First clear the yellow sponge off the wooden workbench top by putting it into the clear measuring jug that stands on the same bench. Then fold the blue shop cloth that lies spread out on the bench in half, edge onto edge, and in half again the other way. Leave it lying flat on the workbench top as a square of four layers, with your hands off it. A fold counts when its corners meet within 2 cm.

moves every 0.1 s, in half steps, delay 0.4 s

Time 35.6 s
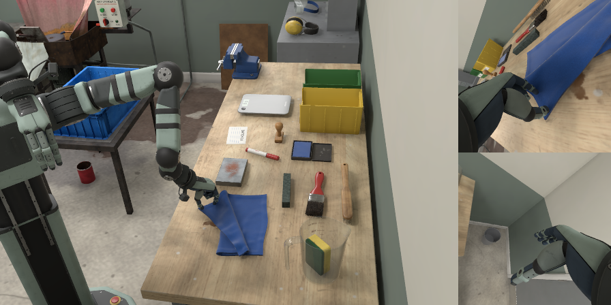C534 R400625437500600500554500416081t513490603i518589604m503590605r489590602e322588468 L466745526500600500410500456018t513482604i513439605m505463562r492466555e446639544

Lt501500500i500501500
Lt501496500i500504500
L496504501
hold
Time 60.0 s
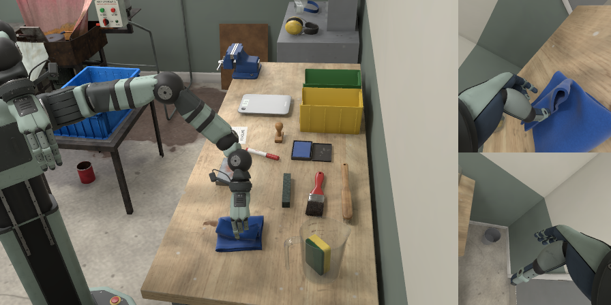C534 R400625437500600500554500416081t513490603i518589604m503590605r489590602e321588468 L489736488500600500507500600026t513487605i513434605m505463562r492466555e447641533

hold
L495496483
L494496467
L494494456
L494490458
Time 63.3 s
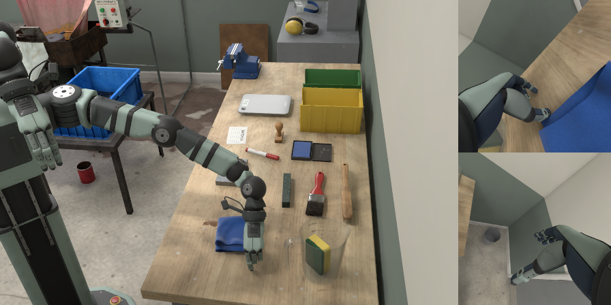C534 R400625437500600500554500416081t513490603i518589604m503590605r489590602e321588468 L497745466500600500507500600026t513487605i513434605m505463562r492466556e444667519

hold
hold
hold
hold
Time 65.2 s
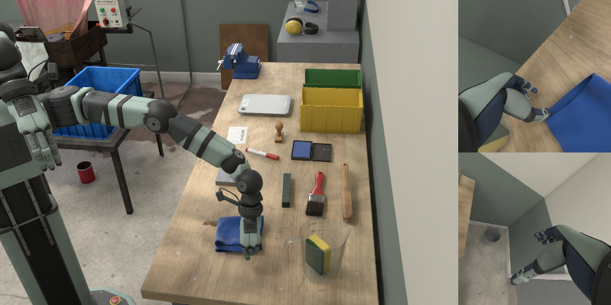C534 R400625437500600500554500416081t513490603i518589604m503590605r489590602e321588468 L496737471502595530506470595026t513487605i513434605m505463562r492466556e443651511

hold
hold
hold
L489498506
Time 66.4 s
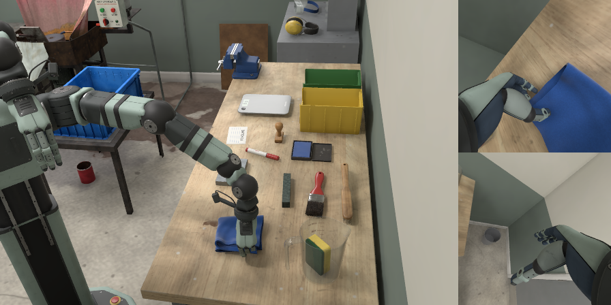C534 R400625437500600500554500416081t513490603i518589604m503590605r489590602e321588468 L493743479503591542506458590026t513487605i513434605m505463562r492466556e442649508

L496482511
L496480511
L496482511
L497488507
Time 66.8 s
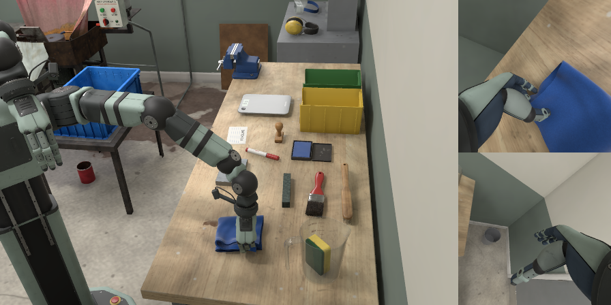C534 R400625437500600500554500416081t513490603i518589604m503590605r489590602e321588468 L493741481503591542506458590026t513487605i513434605m505463562r492466556e442647509

hold
hold
hold
hold
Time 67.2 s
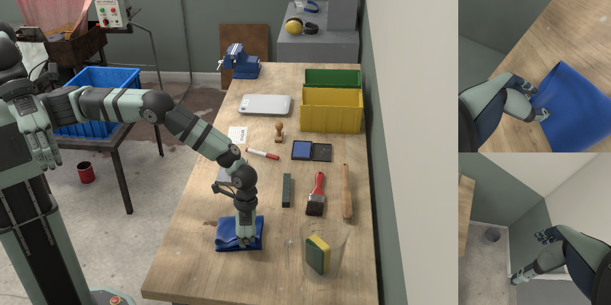C534 R400625437500600500554500416081t513490603i518589604m503590605r489590602e321588468 L493738483503591542506458590026t513487605i513434605m505463562r492466556e442643510

hold
hold
L498498502
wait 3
L496498501t500496500i500504500
L496500501t500495500i500505500
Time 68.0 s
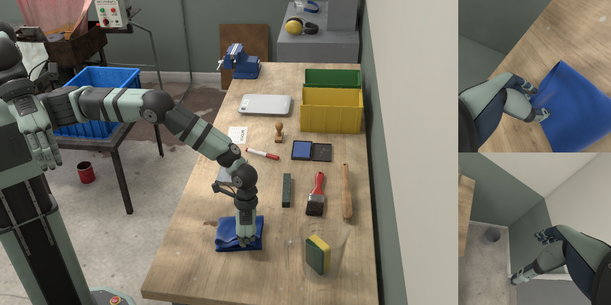C534 R400625437500600500554500416081t513490603i518589604m503590605r489590602e321588468 L493738483503591542506458590026t513487605i513434605m505463562r492466556e442643510

L496502501t500495500i500505500
Lt500495500i500505500
L496500503t500496500i500505500
L496500503t500495500i500505500
L496500503t500495500i500506500
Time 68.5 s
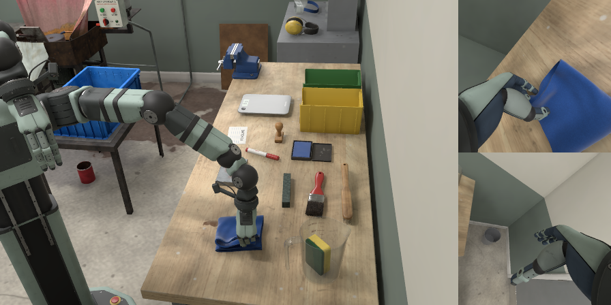C534 R400625437500600500554500416081t513490603i518589604m503590605r489590602e321588468 L493738483503591542506458590020t513483605i513438605m505463562r492466556e443643510

L496500501t500495500i500506500
L496500501t500495500i501506500
L496502503t500495500i501506500
Lt500495500i501506500
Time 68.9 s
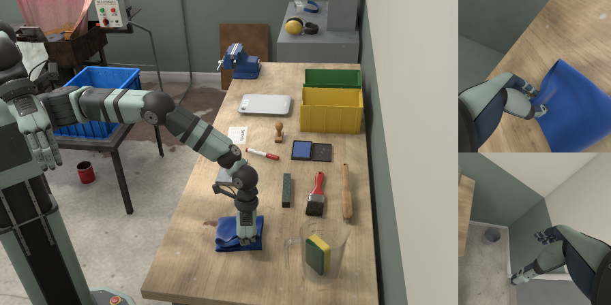C534 R400625437500600500554500416081t513490603i518589604m503590605r489590602e321588468 L494739483503591542506458590012t513478605i513443606m506463562r492466556e443644510

L496500503t499494500i500506500
L496500501t500494499i501507499
L496502501t500493499i501509498
Lt500492499i501508498
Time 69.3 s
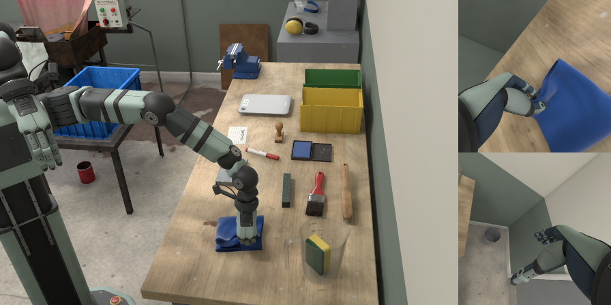C534 R400625437500600500554500416081t513490603i518589604m503590605r489590602e321588468 L494740484503591542506458590003t513472605i514450606m506463562r492466556e443645510

Lt500492498i501511497
Lt501485495i503518494m500500498r500500498
Lt502479491i505524490m500500497
Lr500500497
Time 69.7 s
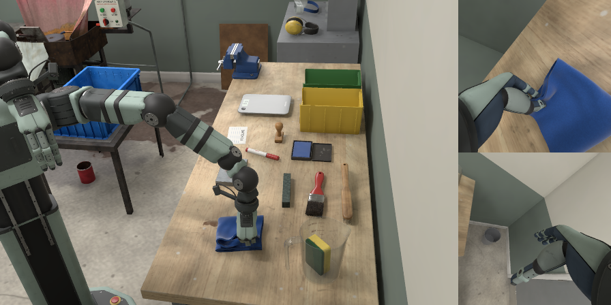C534 R400625437500600500554500416081t513490603i518589604m503590605r489590602e321588468 L494740484503591542506458590000t513470605i513452607m506463562r492466556e443645510

Lm500500497
L496494503r500500498
L498480513m500500497r500500498
L498466523r500500498
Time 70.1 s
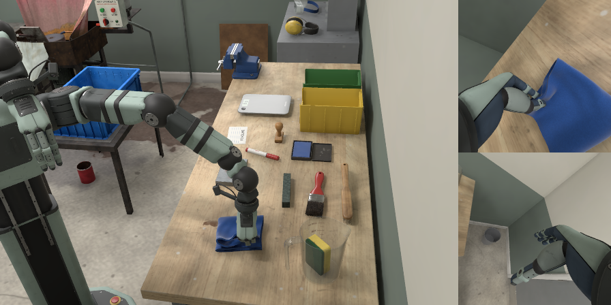C534 R400625437500600500554500416081t513490603i518589604m503590605r489590602e321588468 L494740484503591542506458590000t513469605i513454606m506463560r492466554e443645510

L500458531m500500497r500500498
L501458538r500500498
L503462546m500500498r500500498
L504466552m500499498r500499498
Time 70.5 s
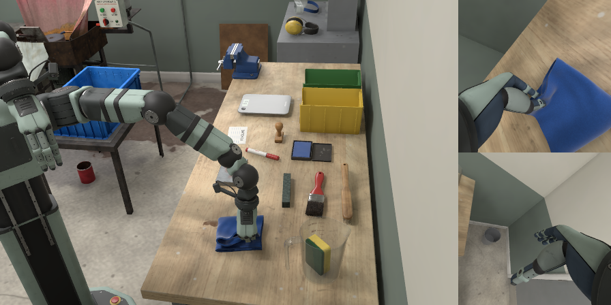C534 R400625437500600500554500416081t513490603i518589604m503590605r489590602e321588468 L494738485503591542506458590000t513469605i513453606m506463557r492466551e443644511

L505470550
L503476540
L499486525r500499499
L496494509
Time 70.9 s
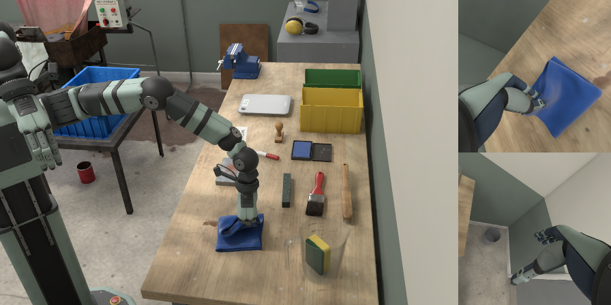C534 R400625437500600500554500416081t513490603i518589604m503590605r489590602e321588468 L495730494503591542506458591000t513469605i513453606m506463554r492466549e443635515

hold
hold
hold
hold
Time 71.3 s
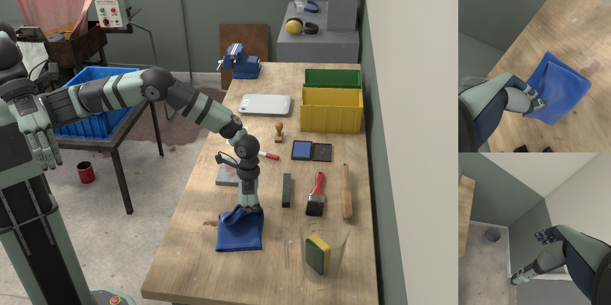C534 R400625437500600500554500416081t513490603i518589604m503590605r489590602e321588468 L496726501503591542506458591000t513469605i513453606m506462553r492464547e443631519

hold
hold
L495512485500498500500
L496526466500494500500
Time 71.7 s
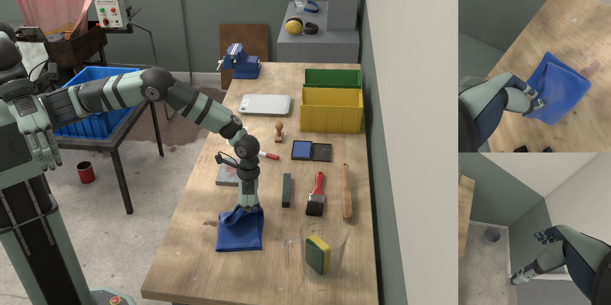C534 R400625437500600500554500416081t513490603i518589604m503590605r489590602e321588468 L496726501503591542506458590000t513469605i513453606m506462553r492464547e443631519

L496534458500494500500
L494534458500494500500
L494532467
L495528472500498498500
L494526477
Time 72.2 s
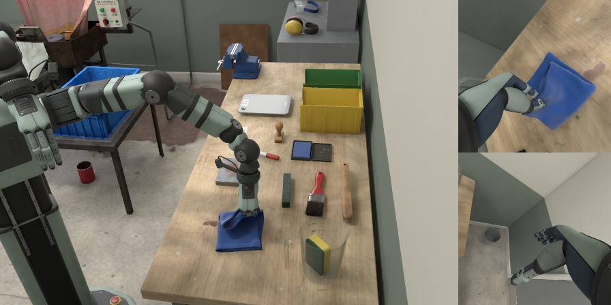C534 R400625437500600500554500416081t513490603i518589604m503590605r489590602e321588468 L496729497502591542504458591000t513469605i513453606m506462553r492464547e443634517

L494522481
L496512489
hold
L496498501
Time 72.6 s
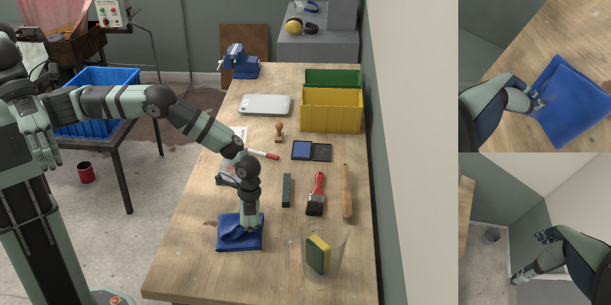C534 R400625437500600500554500416081t513490603i518589604m503590605r489590602e321588468 L496737490500590543502457590000t513469605i513454606m506462553r492464547e444642513

hold
hold
L496486501500496500500
L496476499500494500500
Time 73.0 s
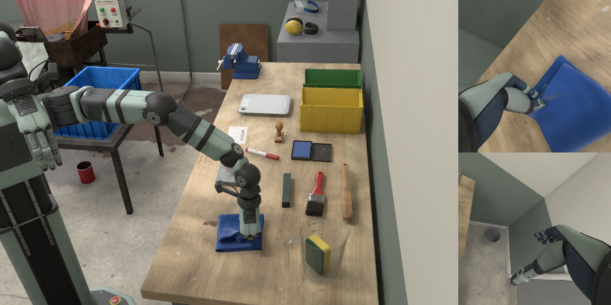C534 R400625437500600500554500416081t513490603i518589604m503590605r489590602e321588468 L496740487501591543501457591000t513469605i513454606m506462553r492464547e443646512

L496472499500494500500
L496476499500494500500
L496484499
L496492501
hold
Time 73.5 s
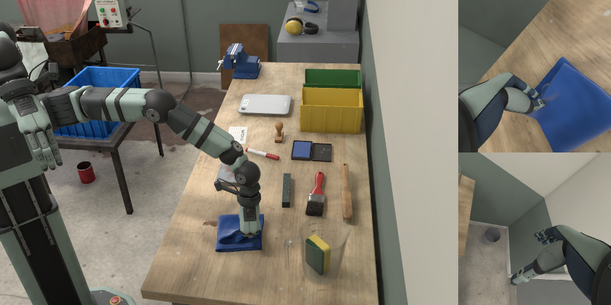C534 R400625437500600500554500416081t513490603i518589604m503590605r489590602e321588468 L496737487499591542498458591000t513469605i513454606m506462553r492464547e443642512

hold
hold
Lt502482493i504520492
Lt500495497i501506497m500501504r500501503
L496498499t500511499i500488499m500500506r500501504
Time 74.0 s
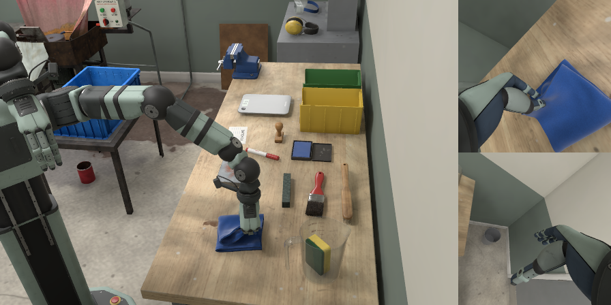C534 R400625437500600500554500416081t513490603i518589604m503590605r489590602e321588468 L495735486498591542497457590000t513469605i513454606m506462553r492464547e443641512

Lt500518500i499481499m500501508r500503506
Lt500519500i500481499r500502506
Lt500511500i500489499
Lt500503500i500497500m500500502
Lr500499501
hold
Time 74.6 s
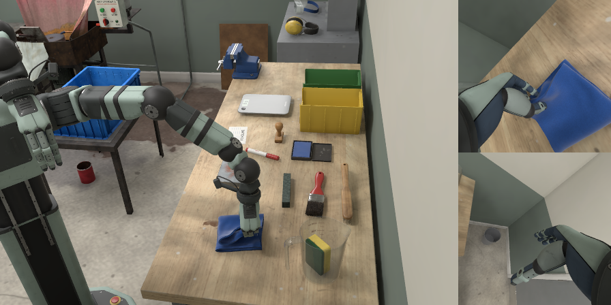C534 R400625437500600500554500416081t513490603i518589604m503590605r489590602e321588468 L495735486498591542497457590011t513477605i513444606m506463559r492466551e443641512

L496496501
L496496499
hold
L496496499
L496496499
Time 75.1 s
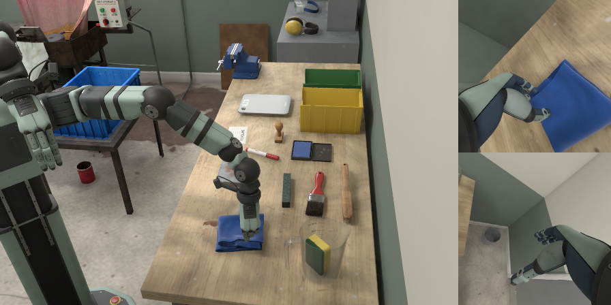C534 R400625437500600500554500416081t513490603i518589604m503590605r489590602e321588468 L495735486498591542497457590026t513487605i513434605m506463563r492466556e443641512

hold
L496498499
L496498499
L496498499
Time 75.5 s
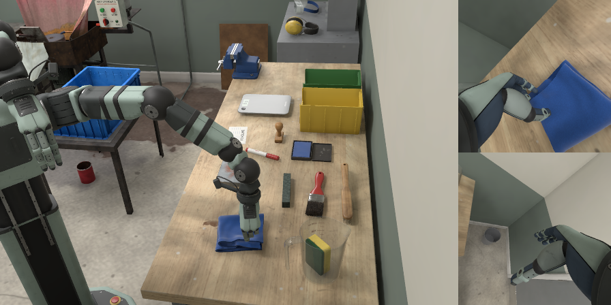C534 R400625437500600500554500416081t513490603i518589604m503590605r489590602e321588468 L495735486498590543497457590026t513487605i513434605m506463563r492466556e443641512

L496496499
L496496499
L495498497
L494504491
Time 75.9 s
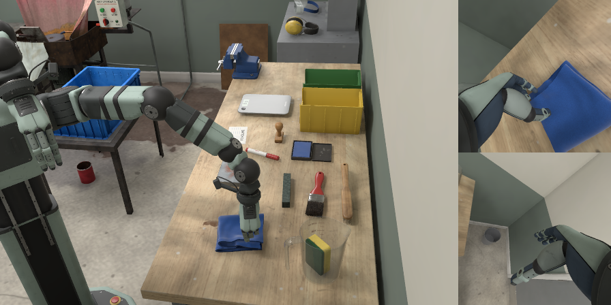C534 R400625437500600500554500416081t513490603i518589604m503590605r489590602e321588468 L495735485498591542497457590026t513487605i513434605m506463563r492466556e443641512

L495508485
L495508485
L495506483
L494506481
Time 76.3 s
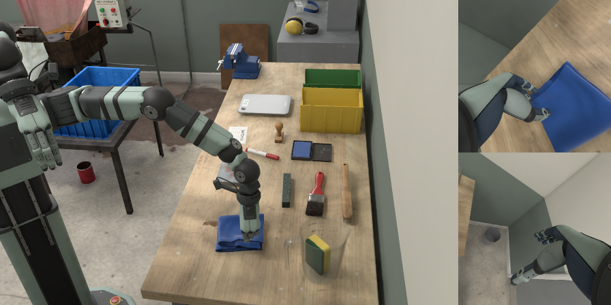C534 R400625437500600500554500416081t513490603i518589604m503590605r489590602e321588468 L495735484498591542497458590026t513487605i513434605m506463563r492466556e443641511

L494504479
L494502477
L494500479
hold
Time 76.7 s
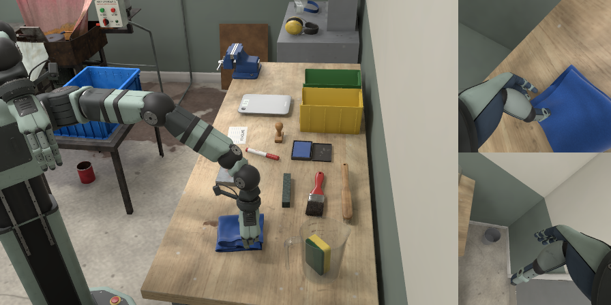C534 R400625437500600500554500416081t513490603i518589604m503590605r489590602e321588468 L495737480498590543497457590026t513487605i513434605m506463563r492466556e442644510

L496498499
hold
hold
L497476505496496499500
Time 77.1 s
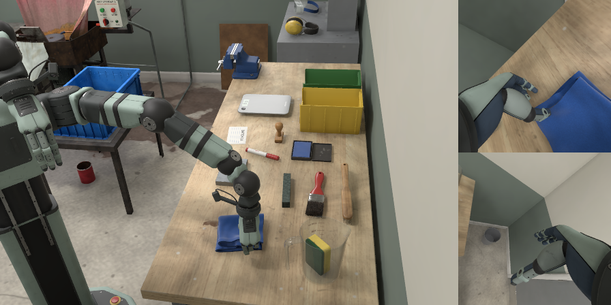C534 R400625437500600500554500416081t513490603i518589604m503590605r489590602e321588468 L494738476498590543497457590026t513487605i513434605m506463563r492466556e442648507

L497452507491492498500
L496430513489490496500
L494416521487486496500
L491412538483484497500
L488420555483484495500
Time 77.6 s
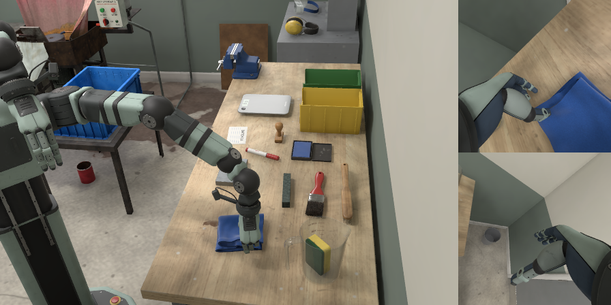C534 R400625437500600500554500416081t513490603i518589604m503590605r489590602e321588468 L495735476498591541495459591026t513487605i513434605m506463563r492466556e442646508

L485434574483484495500e486426580
L484446586483482497500
L483454595483482497500
L482456597483484497500
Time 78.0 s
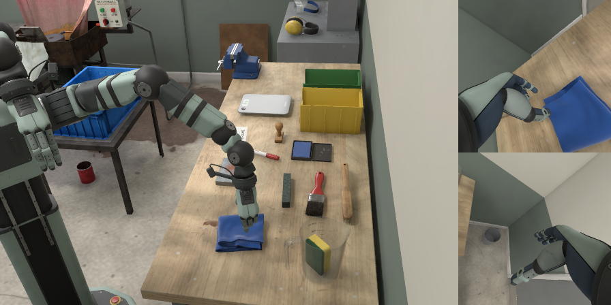C534 R400625437500600500554500416081t513490603i518589604m503590605r489590602e321588468 L494718482497595530484470594026t513487605i513434605m506463563r492466556e440627515

L479460595483486497500
L479462593485486497500e472470558
L480462589485484497500e473472529
L483462583487486496500e481478516
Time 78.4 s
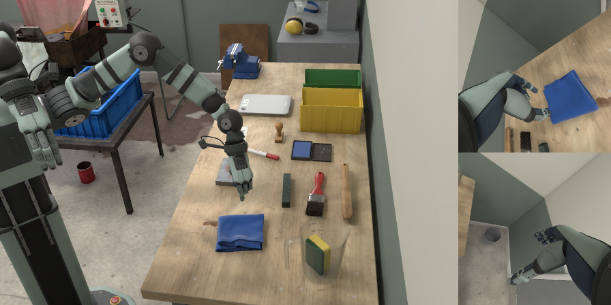C534 R400625438500600500554500416081t513490603i518589604m503590605r489590602e322588468 L491707500497599517471483594026t513487605i513434605m506463563r492466556e436612533

L487470563489490498500e489488508
L490480545494492499500e497496505
L494490523496496499500e500502502
Le502504502
